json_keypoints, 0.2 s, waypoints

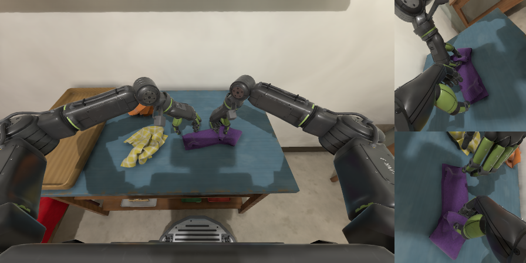R 493 -110 794, -12 -33 -94, 32 88 -35, 6, tips 17 38 124, 21 59 125, 4 59 125, -12 56 122, -28 58 109. L 462 42 841, 0 0 -100, -29 96 0, 50, tips 14 -15 124, 21 -79 126, 4 -80 125, -12 -80 122, -28 -82 109. Base. Head 0 51. Camera 99 0 1292, 62 0 -78, 0 -100 0
{"right": {"points": [508.2, -71.2, 906.1, 489.3, -122.0, 798.2, 497.7, -99.0, 789.1], "thumb": [16.6, 37.5, 123.8], "index": [20.7, 58.8, 124.9], "middle": [3.8, 58.6, 125.3], "ring": [-12.4, 56.2, 121.5], "little": [-27.7, 58.0, 109.1]}, "left": {"points": [462.5, 41.4, 960.6, 452.2, 75.1, 840.7, 472.5, 8.4, 840.5], "thumb": [14.4, -14.7, 124.4], "index": [21.0, -79.2, 125.5], "middle": [3.9, -79.6, 125.3], "ring": [-12.3, -79.9, 121.5], "little": [-27.7, -82.0, 109.3]}, "base": [0.0, 0.0, 0.000], "head": [0.002, 0.899]}

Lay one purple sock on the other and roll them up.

{"right": {"points": [508.7, -70.0, 911.8, 489.2, -122.6, 803.2, 504.4, -81.1, 790.2], "thumb": [14.8, 24.9, 124.5], "index": [20.7, 68.0, 125.0], "middle": [3.9, 67.8, 125.2], "ring": [-12.4, 68.2, 121.5], "little": [-27.4, 69.9, 109.1]}, "left": {"points": [462.6, 41.3, 960.5, 452.2, 75.4, 840.7, 472.6, 8.3, 840.4], "thumb": [14.6, -14.4, 124.4], "index": [20.9, -79.7, 125.5], "middle": [4.0, -79.7, 125.3], "ring": [-12.3, -80.3, 121.5], "little": [-27.6, -82.2, 109.2]}, "base": [0.2, 0.0, 0.000], "head": [0.002, 0.897]}
